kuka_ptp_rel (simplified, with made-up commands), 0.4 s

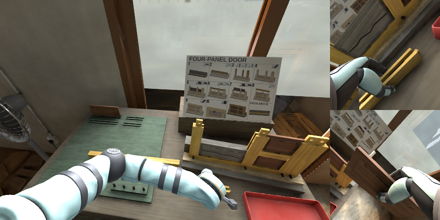R joints 28 107 -10 100 120 -76 38, 453 -479 1209, -1 0 -100, 100 0 -1, 9, tips 13 26 104, 20 48 106, 6 49 105. L joints 58 14 -79 96 51 -107 128, 406 -70 857, 0 -1 -100, -100 0 0, 26, tips 12 -19 105, 20 -57 105, 5 -57 105. Torso joints 318. Base. Head 14 36. Camera 116 9 1459, 75 21 -63, 25 -97 -2

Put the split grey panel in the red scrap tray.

R: PTP_REL {A1 0.09, A2 -0.09, A3 -0.02, A4 -0.05, A5 -0.02, A6 -0.11, A7 0.02}
R: GRIP(0.0)
L: PTP_REL {A1 5.27, A2 0.64, A3 6.96, A4 4.25, A5 10.93, A6 -9.49, A7 1.04}
L: GRIP(36.8)
L: SET_index({index_x 0.0, index_y -2.7, index_z 0.0})
L: SET_middle({middle_x 0.0, middle_y -1.7, middle_z 0.0})
